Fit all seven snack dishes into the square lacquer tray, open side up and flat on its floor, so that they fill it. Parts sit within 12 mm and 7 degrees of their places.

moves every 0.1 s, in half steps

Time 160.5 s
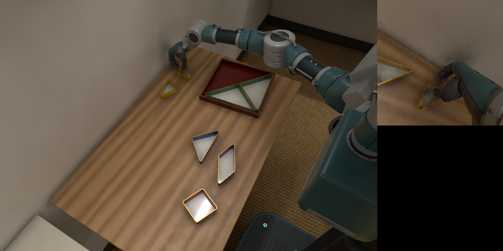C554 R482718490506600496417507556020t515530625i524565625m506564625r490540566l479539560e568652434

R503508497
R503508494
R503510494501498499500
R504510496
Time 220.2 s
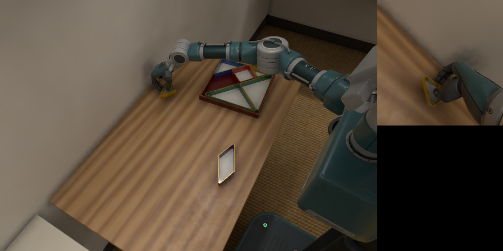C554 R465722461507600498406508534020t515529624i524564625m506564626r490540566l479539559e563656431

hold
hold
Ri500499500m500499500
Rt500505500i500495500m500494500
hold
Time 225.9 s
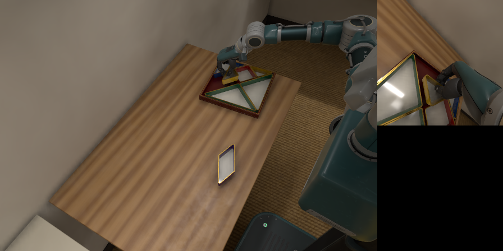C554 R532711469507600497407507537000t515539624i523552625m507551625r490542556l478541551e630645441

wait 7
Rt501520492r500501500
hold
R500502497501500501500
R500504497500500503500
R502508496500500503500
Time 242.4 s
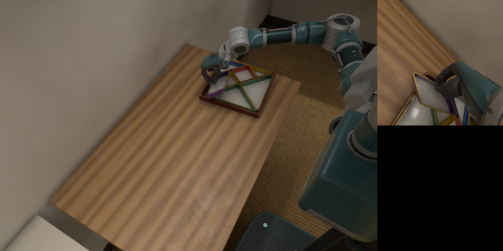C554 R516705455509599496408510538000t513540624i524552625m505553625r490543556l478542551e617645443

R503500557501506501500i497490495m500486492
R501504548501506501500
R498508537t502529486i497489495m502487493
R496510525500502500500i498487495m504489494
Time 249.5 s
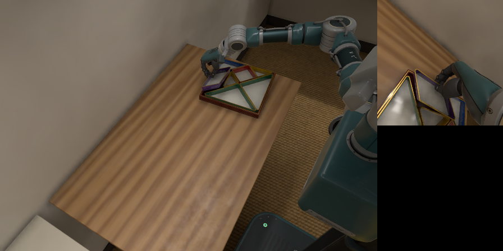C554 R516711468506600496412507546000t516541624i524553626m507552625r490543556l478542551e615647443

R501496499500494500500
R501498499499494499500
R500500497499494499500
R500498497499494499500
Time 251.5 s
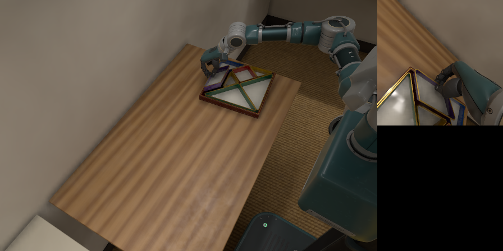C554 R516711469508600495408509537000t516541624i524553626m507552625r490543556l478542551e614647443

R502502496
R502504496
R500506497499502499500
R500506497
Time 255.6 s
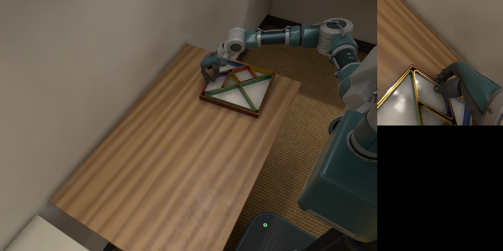C554 R516716468508599494408510538003t517537625i524555626m506555626r490543556l478542551e614649443

Ri500503500m499503500
Ri500503500
Rm500501500
hold
Rt500498500i501504501m500502500
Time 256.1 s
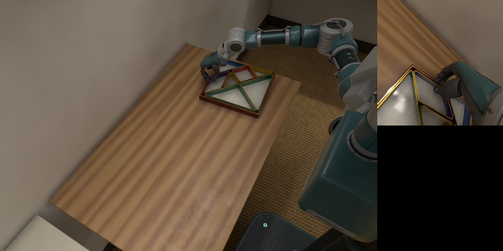C554 R516716468508599494408510538007t517536625i524558625m506557625r490543556l478542551e614649443

Ri500505500m500504500r500500503l500499501
R500498497t499498500i500504500m500503500r500499504l501498505
Rt499496500i500506500m500505500r500496505l500499504
Ri500502500r500498505l501498504
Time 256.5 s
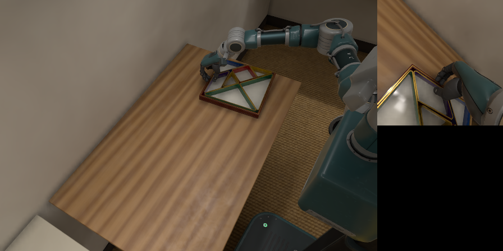C554 R516716468508599494408510538015t516532625i524564625m506561625r490541561l478540555e614649443

Rr500500504l501499505
Ri500499500r500501504l501499504
Rm501501500r500500502
Rr500500502l500500501
Rr500499501
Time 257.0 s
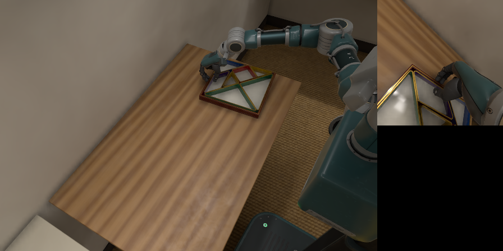C554 R516716468508599494408510538018t516531625i524564625m507564625r490541565l479539559e614649443

hold
hold
R501492499
R501488499
R500478497
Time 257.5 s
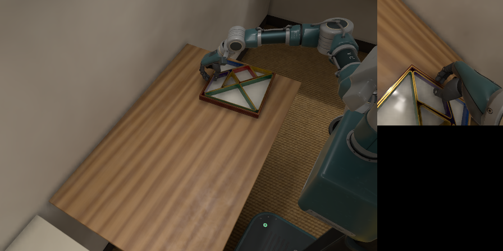C554 R516715468508599494408510538018t516531625i524564625m507564625r490540566l479539559e614648443

R500470497t499499500i500501500m499501500
R497462497
R499462496t500498500i500502500m500502500
R502464493t500496500i500503500m500503500
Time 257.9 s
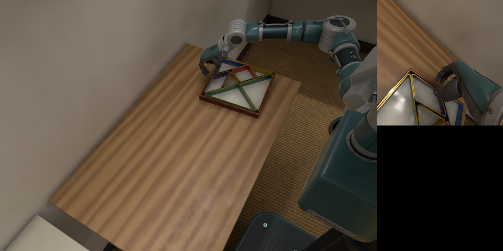C554 R516707468508599494408510538021t515529625i524565625m506565625r490540566l479539559e615647443

R507470490501500501500t500498500i500501500m500501500
R510476488t500495500i500505500m500505500
R513478488t500499500i500501500m500501500
R512480484501502501500t500494500i500506500m500506500
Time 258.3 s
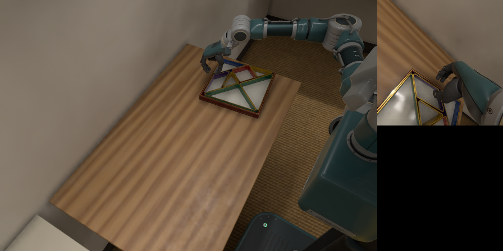C554 R518702466507600495408509538028t515525625i524568626m506569625r490540566l479539559e618645443

R512480484t500499500i500501500m500501500
R513482485t500493500i500506500m500506500
R515482486501500501500t500499500i500501500m500501500
R515482486t500494500i500506500m500506500
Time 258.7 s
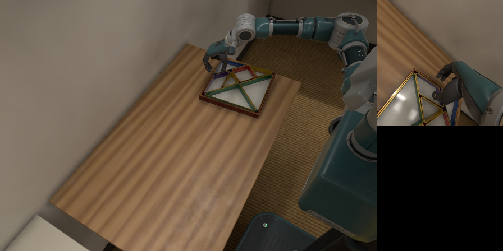C554 R521698463506600496408507539037t515521625i524573626m506573625r490540566l479539559e622644443

R515482486501502501500t500499500i500501500m500501500
R515480484t500494500i500506500m500506500
R513480482t500499500i500501500m500501500
R513480482501500501500t500494500i500506500m500506500
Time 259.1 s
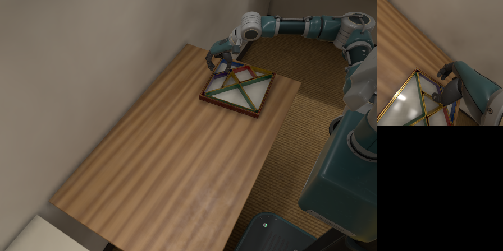C554 R524694460505600496408506540045t515517625i524577626m506577625r490540566l479539559e626643442

R513482485501502501500t500499500i500501500m500501500
R513482485t500493500i500506500m500506500
R512484484501500501500t501499500i500501500m500501500
R515484484501500501500t501493500i500506500m500506500
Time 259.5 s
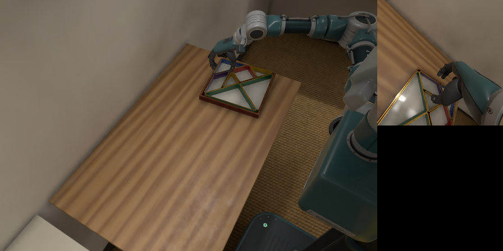C554 R527691458504600497409504540054t515513625i524581626m506581625r490540566l479539559e629642441

R515482484t500498500i500501500m500501500
R512480484501502501500t500493500i500507500m500507500
R513482485t500498500i499502500m500502500
R513482485t500493500i499508500m500508500
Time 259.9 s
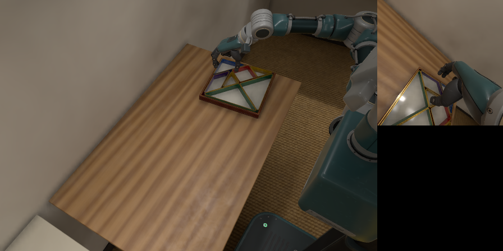C554 R530687455503600498409503541064t515508625i524586626m506587625r490540566l479539559e633641440

R513482485t500496500i500503500m500503500
R513482485501502501500t500491500i500508500m500508500
R513482482t500496500i500504500m500504500
R513482482t500492500i500508500m500509500
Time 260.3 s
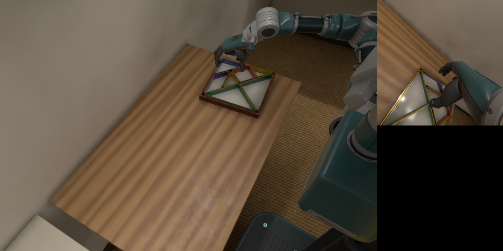C554 R533683452502600499409502542079t515500625i524594626m506594626r490540566l479539559e636640439

R512482484501500501500t500496500i500504500m500504500
R512484484501502501500t500491499i500507500m500509500
R513484482501502501500t500496499m500504500
R515482484t500493498i500507498m500508499
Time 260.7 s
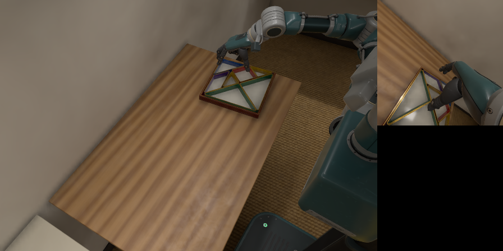C554 R535680449501600500410501543095t515492624i524602626m507602626r490540566l479539559e639640437

R515482484m500505500
R513484485501500501500m500504500
R511486485
R507490490
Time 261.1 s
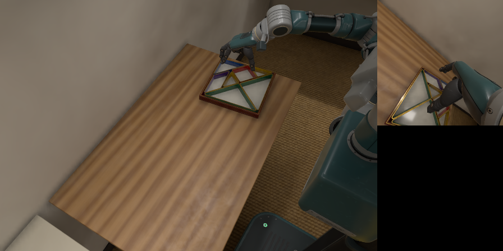C554 R538677446500600500410500543096t515488623i523602626m507607625r490540566l479539559e642639436

R505492493
R502496496500502500500
hold
R500498497500500500500
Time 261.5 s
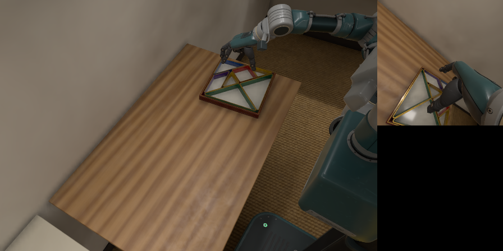C554 R538676446500600500410500544096t515488623i523602626m507607625r490540566l479539559e643639436

hold
hold
hold
hold
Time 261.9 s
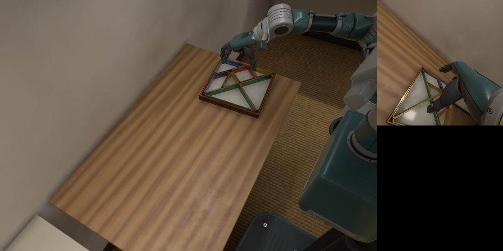C554 R538676446500600500410500544096t515488623i523602626m507607625r490540566l479539559e643639436

hold
hold
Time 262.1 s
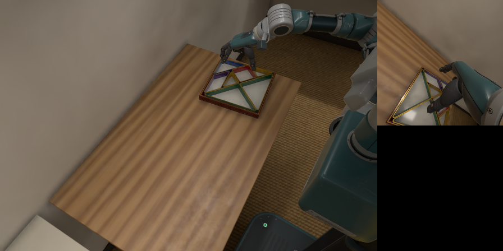C554 R538676446500600500410500544096t515488623i523602626m507607625r490540566l479539559e643639436

hold
hold
hold
hold
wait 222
done
